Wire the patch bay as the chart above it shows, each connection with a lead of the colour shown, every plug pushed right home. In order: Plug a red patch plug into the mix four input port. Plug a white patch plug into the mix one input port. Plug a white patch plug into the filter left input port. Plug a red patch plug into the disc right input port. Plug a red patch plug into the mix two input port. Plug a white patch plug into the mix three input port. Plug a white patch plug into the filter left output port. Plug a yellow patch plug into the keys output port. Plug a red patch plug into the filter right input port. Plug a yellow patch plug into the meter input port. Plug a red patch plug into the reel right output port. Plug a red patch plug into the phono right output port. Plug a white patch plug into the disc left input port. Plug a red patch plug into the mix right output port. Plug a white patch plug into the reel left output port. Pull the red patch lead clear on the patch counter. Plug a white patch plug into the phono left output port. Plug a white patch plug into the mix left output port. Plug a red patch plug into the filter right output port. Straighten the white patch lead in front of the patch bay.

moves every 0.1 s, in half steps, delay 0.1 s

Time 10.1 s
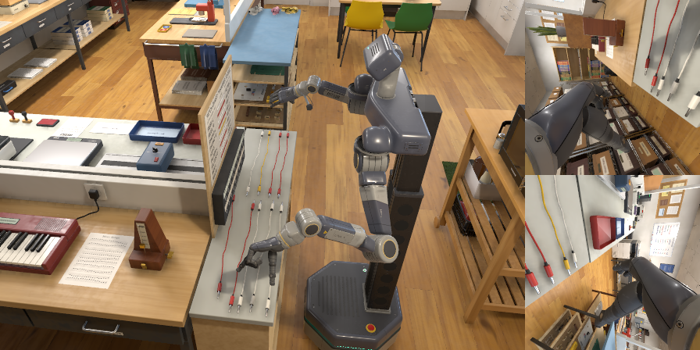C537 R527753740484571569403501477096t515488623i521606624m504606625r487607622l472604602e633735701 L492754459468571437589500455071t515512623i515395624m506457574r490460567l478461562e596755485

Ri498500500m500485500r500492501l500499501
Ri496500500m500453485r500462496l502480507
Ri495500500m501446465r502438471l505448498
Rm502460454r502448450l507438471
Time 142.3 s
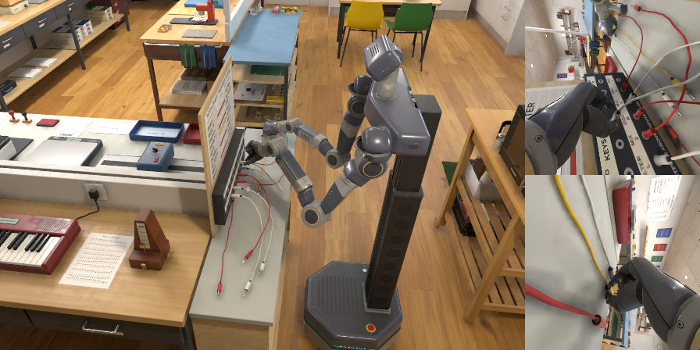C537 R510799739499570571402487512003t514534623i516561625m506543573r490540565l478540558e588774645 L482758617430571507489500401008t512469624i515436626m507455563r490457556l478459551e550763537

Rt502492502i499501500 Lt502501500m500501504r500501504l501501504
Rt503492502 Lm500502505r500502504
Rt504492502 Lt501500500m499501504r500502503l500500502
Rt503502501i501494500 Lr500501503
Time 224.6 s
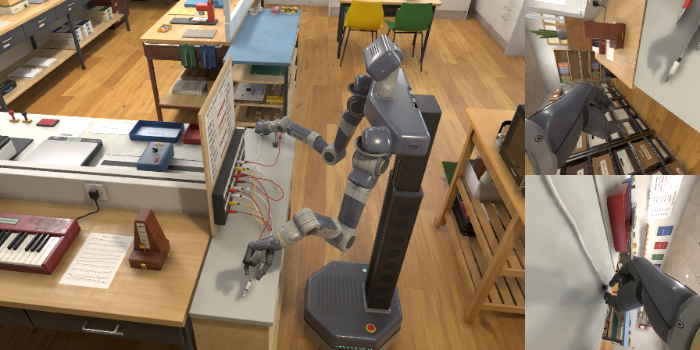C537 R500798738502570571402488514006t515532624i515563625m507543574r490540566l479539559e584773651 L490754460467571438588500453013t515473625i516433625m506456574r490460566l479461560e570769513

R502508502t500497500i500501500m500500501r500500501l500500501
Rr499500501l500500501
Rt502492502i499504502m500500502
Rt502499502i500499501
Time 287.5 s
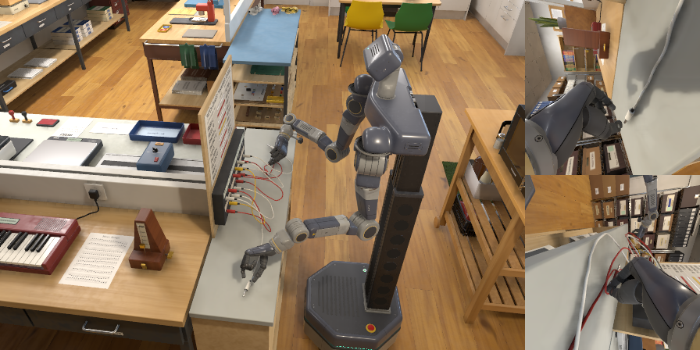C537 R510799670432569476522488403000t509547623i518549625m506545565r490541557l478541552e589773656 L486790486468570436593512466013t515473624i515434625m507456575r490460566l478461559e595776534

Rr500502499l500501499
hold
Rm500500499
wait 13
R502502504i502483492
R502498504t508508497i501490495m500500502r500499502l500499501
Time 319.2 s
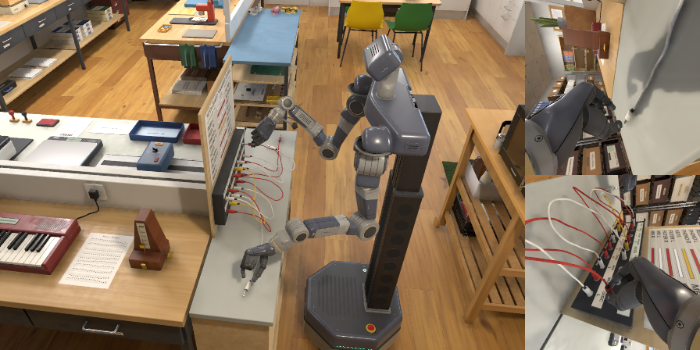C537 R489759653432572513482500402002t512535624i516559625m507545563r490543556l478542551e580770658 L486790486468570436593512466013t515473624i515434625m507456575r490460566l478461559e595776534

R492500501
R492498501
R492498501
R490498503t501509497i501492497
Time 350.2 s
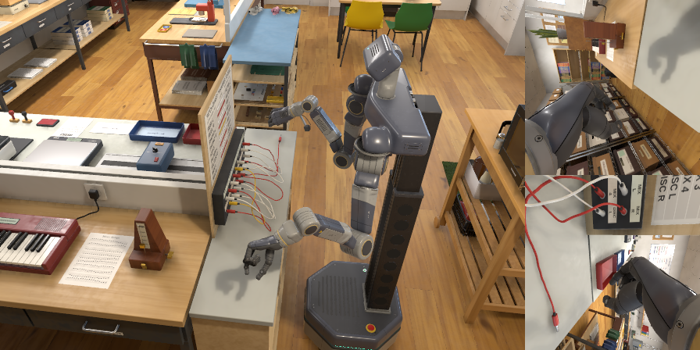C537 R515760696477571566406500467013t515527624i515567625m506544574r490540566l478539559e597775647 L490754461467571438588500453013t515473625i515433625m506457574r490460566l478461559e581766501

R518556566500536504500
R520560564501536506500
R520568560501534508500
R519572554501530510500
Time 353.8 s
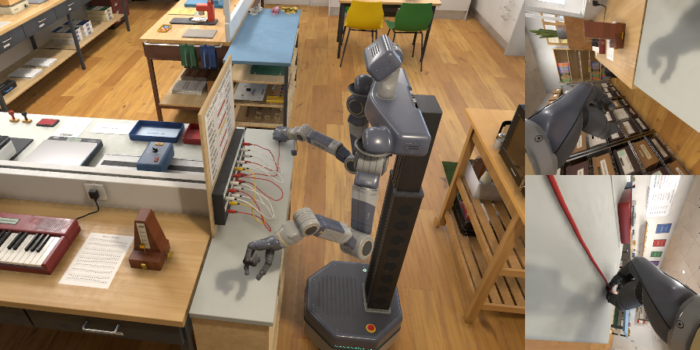C537 R524800723503570572402487517001t511536624i516559625m506544569r490540561l479540555e609776638 L490755461467571438588500453013t515473625i515433625m506457574r490460566l478461559e581766501

R508464469497484488500t505517494m500500497r500501497l500500498
R514448450498476486500t503512496i502487496m500500497l500501498
R524446431500470488500t503510497i502489497r500501498
R530450420499466492500t503512496i502487495m500500497l500501499
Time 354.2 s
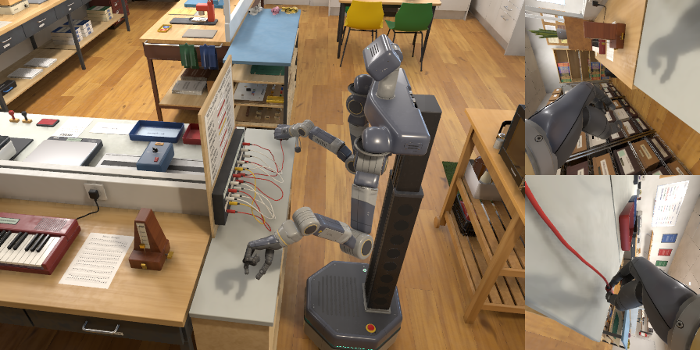C537 R525793717501571571400495506001t512535624i516558625m506545565r490541558l479541552e610776636 L490754461467571438588500453013t515473625i515433625m506457574r490460566l478461559e581766501

R534456415500464496500t503514495i502486494r499501499l500501499
R534460415500462496500t504516494i503484493
R533466413500462498500t504519493i503483493r500501499
R531470411500464500500r500501499
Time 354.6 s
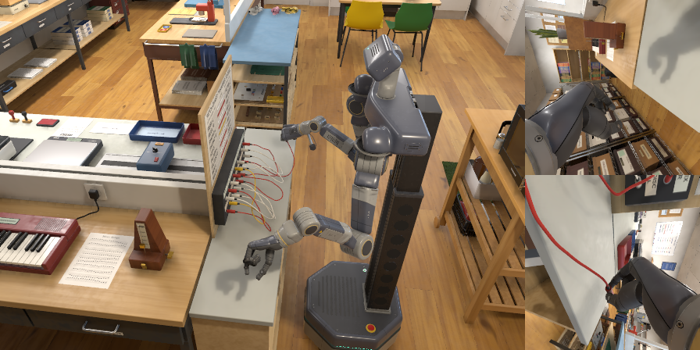C537 R531783698485571569402500479001t512535624i516557625m506545563r490542556l478542551e621773628 L490754461467571438588500453013t515473625i515433625m506457574r490460566l478461559e581766501

R525470412500464500500e548476468
R522468415498462500500
R518466419498462500500
R512464420500462500500
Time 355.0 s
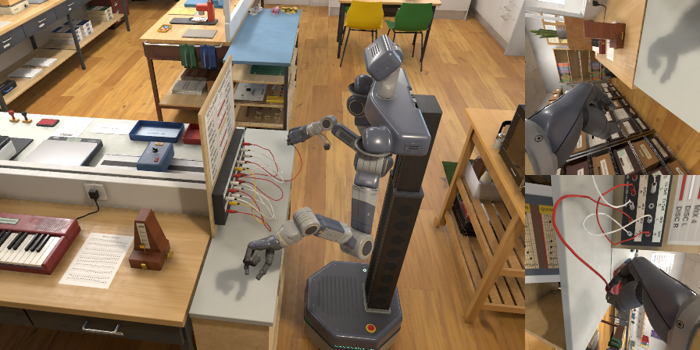C537 R536776679466571562412500452001t512535624i516557625m506545563r490543556l478542551e632768621 L490754461467571438588500453013t515473625i515433625m506457574r490460566l478461559e581766501

R504460421500464500500
R498458420498464500500
R490458421498462500500
R482458424500462500500
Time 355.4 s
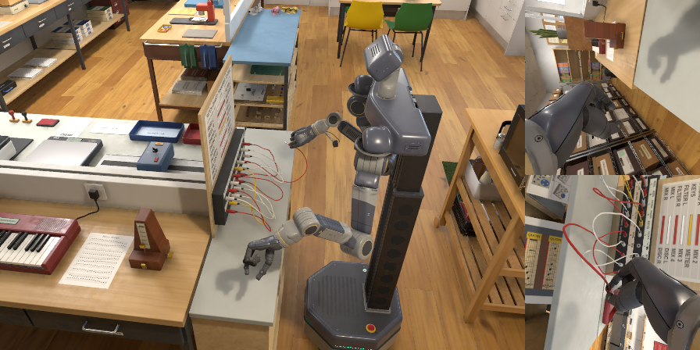C537 R536768660450570551429500430001t512535624i516557625m506545563r490543556l478542551e637767623 L490754461467571438588500453013t515473625i515433625m506457574r490460566l478461559e581766501

R470456425500462500500
R459458427498464498500
R441462435498464498500
R427466447500466500500
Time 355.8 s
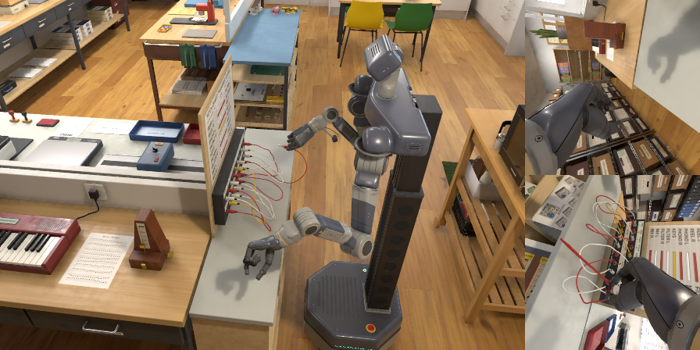C537 R529758642438571535451500413001t512535624i516557625m506545563r490543556l478542551e622774634 L490754461467571438588500453013t515473625i515433625m506457574r490460566l478461559e581766501

R416470460500468500500
R410476471498472500500
R405484480498476500500
R405496486498480502500
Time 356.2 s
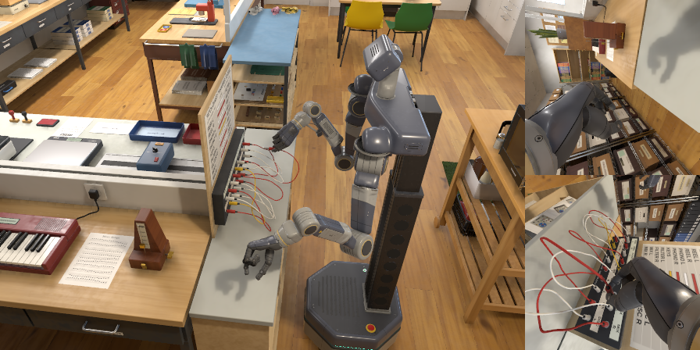C537 R510752632432571519473501404001t512535624i516557625m506545563r490543556l478542551e593775645 L490755461467571438588500453013t515473625i515433625m506457574r490460566l478461559e581766501

R422518490498484502500
R445538495498490502500
R470540500
R486532504
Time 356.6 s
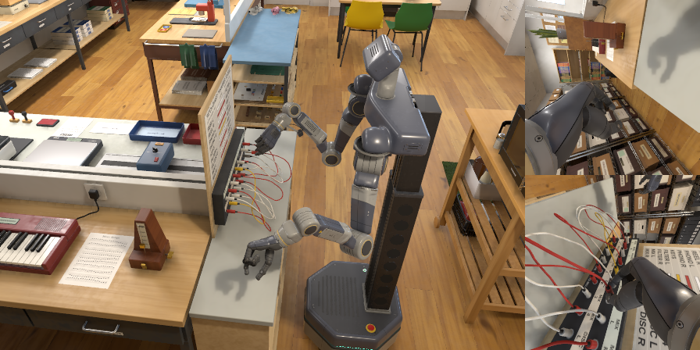C537 R492756629431571510485500401001t511535624i516557625m506545563r490543556l478542551e581772648 L490755461467571438588500453013t515473625i515433625m506457574r490460566l478461559e581766501

R492518503500500502500t503516495i503486495
R495506505t502510497i501492497r500501500
R497500504t502508498i501493498
hold
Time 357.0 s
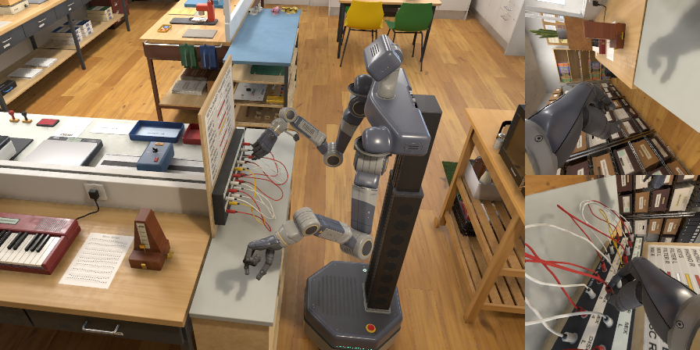C537 R490760629430571510486500401001t511535624i517558625m506545563r490543556l478542551e582772648 L490754461467571438588500453013t515473625i515433625m506457574r490460566l478461559e581766501

hold
hold
hold
hold
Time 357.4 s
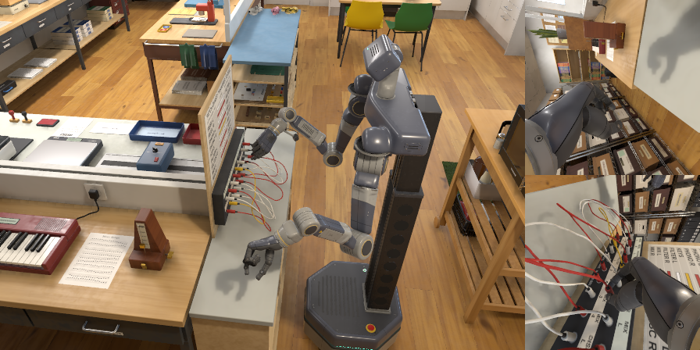C537 R489760629430571510486500401001t511535624i516558625m506545563r490543556l478542551e582772648 L490754461467571438588500453013t515473625i515433625m506457574r490460566l478461559e581766501

R500498498500504500500
R497494494500510498500
R495492495500514498500
R496494497500512498500
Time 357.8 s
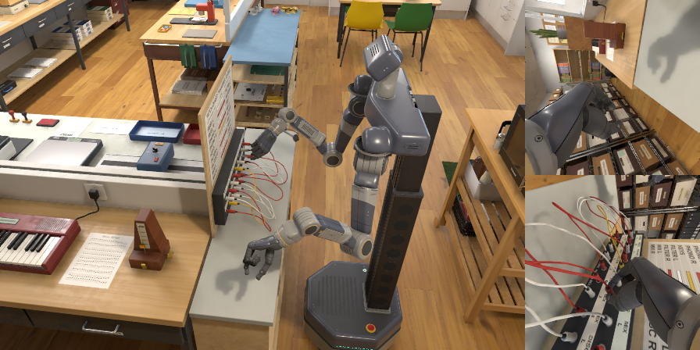C537 R488760629431571514481500402001t511535624i516558625m506545563r490543556l478542551e582772647 L490754461467571438588500453013t515473625i515433625m506457574r490460566l478461559e581766501

R496496500
R496498502
R496498502
R496498502
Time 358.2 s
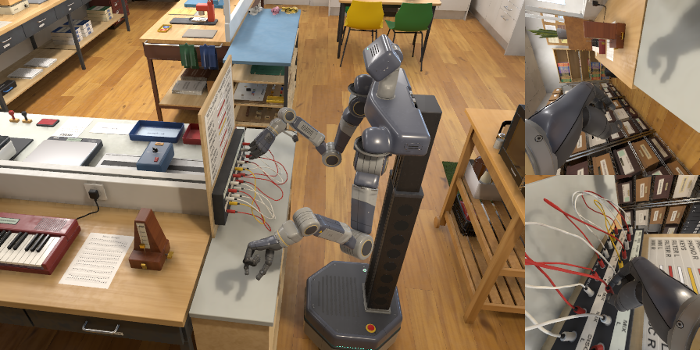C537 R487759628432572516477500403001t511535624i516558625m506545563r490543556l478542551e581772647 L490754461467571438588500453013t515473625i515433625m506457574r490460566l478461559e581766501

R496500502
R496500502
R494498503
R492498503
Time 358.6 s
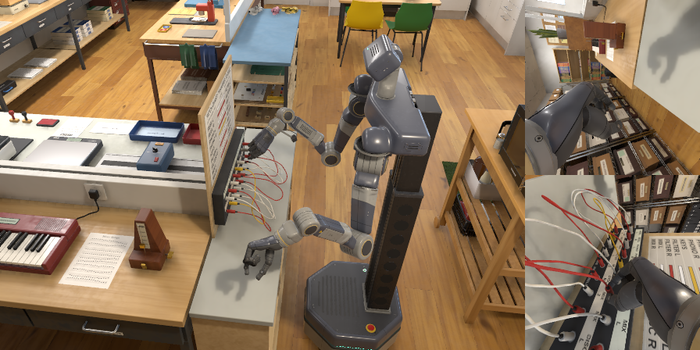C537 R486759628433572516477500403002t511535624i516558625m506545563r490543556l478542551e580771647 L490754461467571438588500453013t515473625i515433625m506457574r490460566l478461559e581766501

R492498503
R492498503
R490498503
R490498503t502510497
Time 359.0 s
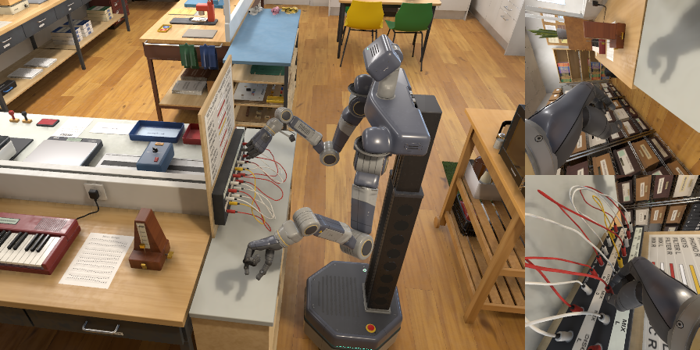C537 R484759629433572516477500403002t512535624i516558625m506545563r490543556l478542551e578771648 L490754461467571438588500453013t515473625i515433625m506457574r490460566l478461559e581766501

R504500501t502512497i501490497
R506500501t501513496i501489496
Rt502512496
hold
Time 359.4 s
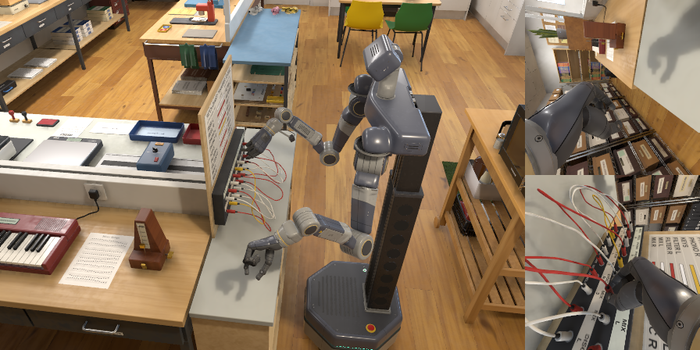C537 R483759629433572516477500403001t512535624i516558625m506545563r490543556l478542551e578771648 L490755461467571438588500453013t515473625i515433625m506457574r490460566l478461559e581766501

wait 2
Rt501508498i501493498
hold
R502498502t504511497i502488496
R498498502t505514496i503486495
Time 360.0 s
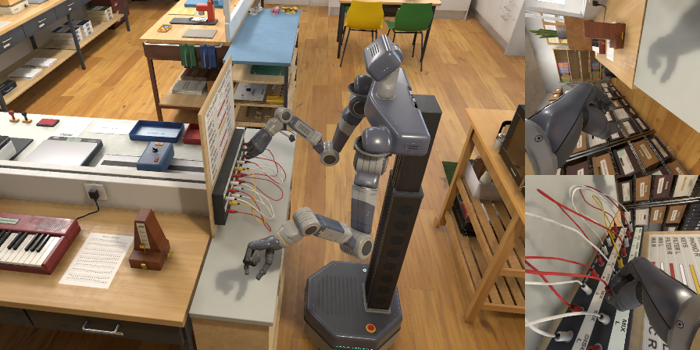C537 R484759629432572516477500403001t512535624i516558625m506545563r490543556l478542551e578771648 L490754461467571438588500453013t515473625i515433625m506457574r490460566l478461559e581766501

Rt502508498i501492498
R498498502t499501500i499500500
Rt499499500i499502500
R498500502500498502500t499497500i500503500
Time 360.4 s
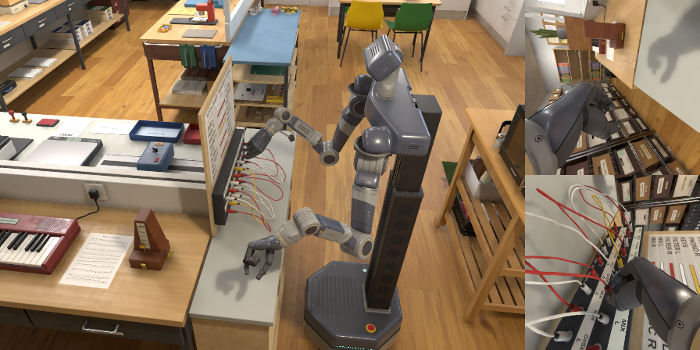C537 R483759629432572516477500403003t513534624i516559626m506545562r490543556l478542551e577771648 L490754461467571438588500453013t515473625i515433625m506457574r490460566l478461559e581766501

R502500504500494502500t499496500i500504500
R506502503500490502500i499504500
R507502505500488502500t500498500m500500502r500499502l500499501
R507500505500490500500t502500500m500499505r500498503l501498503
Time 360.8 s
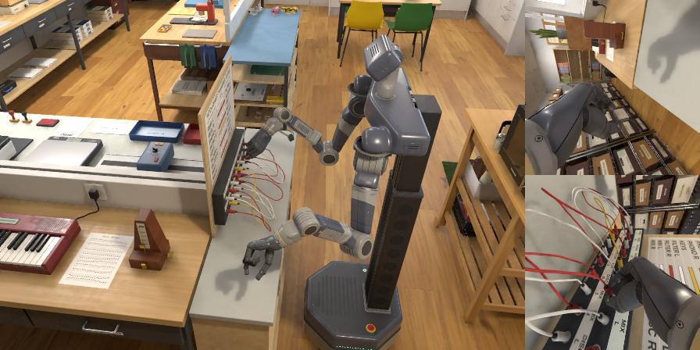C537 R483759629431571513482500402009t512530624i515563626m506545563r490543556l478542551e578771648 L490755461467571438588500453013t515473625i515433625m506457574r490460566l478461559e581766501

R504500503500494500500t503507500i500494500m500499511r500497510l501497509
R500500502t503506500i501494500
Rt502506500i501493500
Rt501504499i501494499l500500501
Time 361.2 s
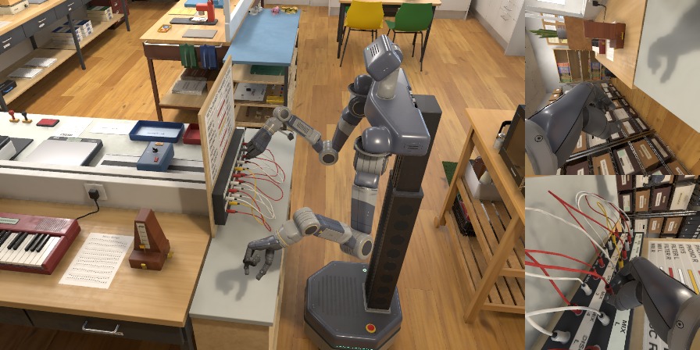C537 R483760629430571510486500401003t515534625i516560626m506543573r490540565l479539559e577770649 L490754461467571438588500453013t515473625i515433625m506457574r490460566l478461559e581766501

Rt502516494i503483493m500500499r500501498l500501498
R500498502t503527488i505472486m500500497r500500497l501500497
Rt504532485i506469483r500500497l501500497
R500500502m500500497r500500497l501500497
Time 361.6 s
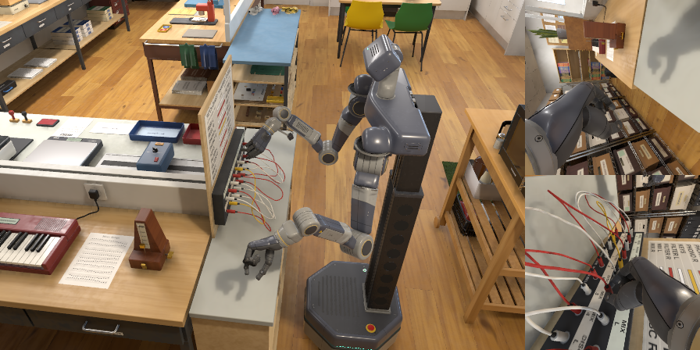C537 R483759629430571510486500401000t515535624i517557625m506544572r490540564l479539558e577770649 L490755461467571438588500453013t515473625i515433625m506457574r490460566l478461559e581766501

R496500502m500500497r500500497
R494498503m500500497r500500497l500500498
R491498505m500500497r500500497l500500498
R485500506
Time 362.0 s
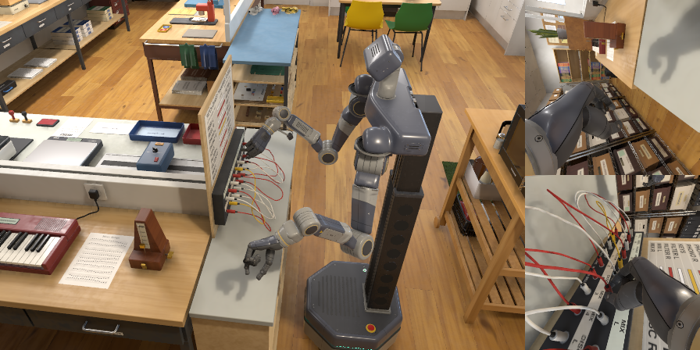C537 R483759629430571510486500401000t515536624i516557625m506544568r490540560l479539555e576770649 L491754461467571438588500453013t515473625i515433625m506457574r490460566l478461559e581766501

R485500506m500500497r500501497l500501498
R485500506
R481500506m500500497l500501498
R477500509
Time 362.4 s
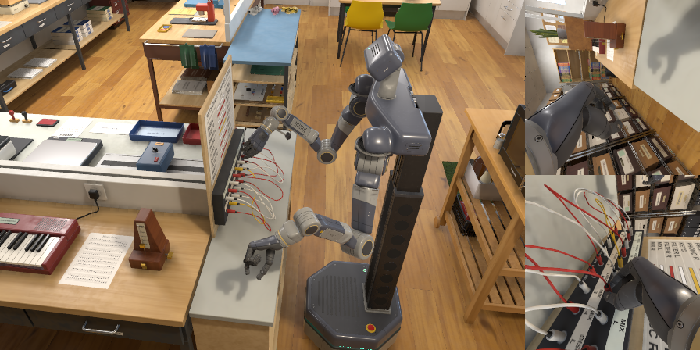C537 R481759630431571510487500401000t516535624i516557625m506544565r490541557l479540552e575769650 L491754461467571438588501453013t515473625i515433625m506457574r490460566l478461559e581766501

R477502509m500501498r499501499l500501499
R483500508
R489500507t501518493i503482493r500501500
Rt500502500i500498500m500499501r501499500l500499500
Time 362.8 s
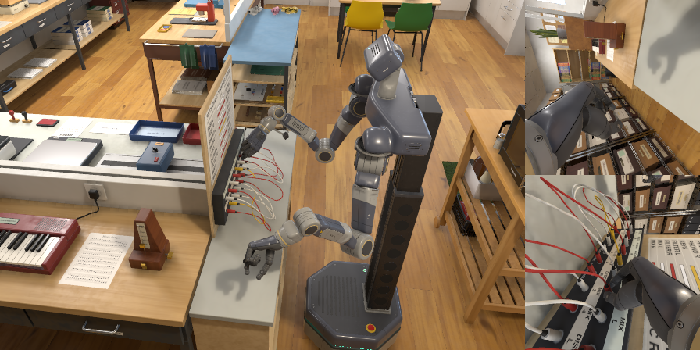C537 R478759630431571509487500401001t517535624i516557625m506545563r490542556l478541551e573768650 L491754461467571438588500453013t515473625i515433625m506457574r490460566l478461559e581766501

R493502507t500499500i500501500
R497502506t499498500i499502500
R502502504t499497499i499503499
Rt499493499i499506499m500500502r500500502l501500502
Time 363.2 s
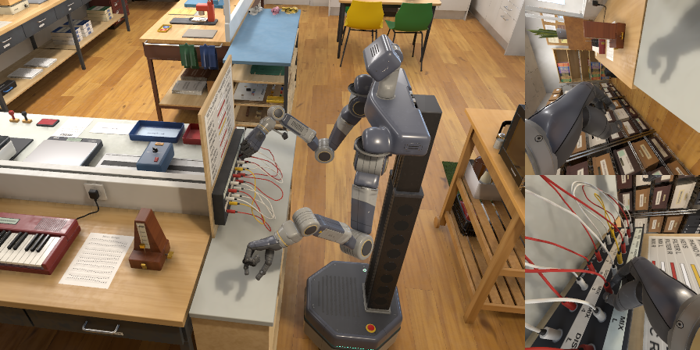C537 R477759630430571510486500401004t517533624i516560626m506544564r491541556l478540551e572768650 L490755461467571438588500453013t515473625i515433625m506457574r490460566l478461559e581766501

Rt499494500i499507499m500498504r500499504l501499505
Ri499505500m500500507r499500507l500499504
Rt499499501i499501501m500500505r499500505
R516500500m500500503l500500502
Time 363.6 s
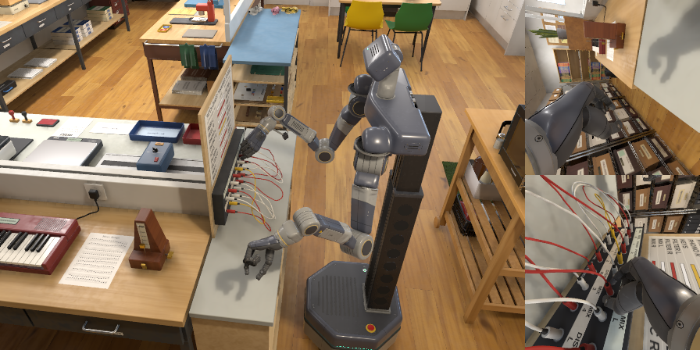C537 R478759631430571510486500401013t516527624i515567625m506543569r490540562l478539555e573768650 L490754461467571438588500453013t515473625i515433625m506457574r490460566l478461559e581766501

R544500497i500499500m500500502r500500502
R556498495m500500502r500500502
R538496497m500500502r500500502l500500502
R523492503m500500502
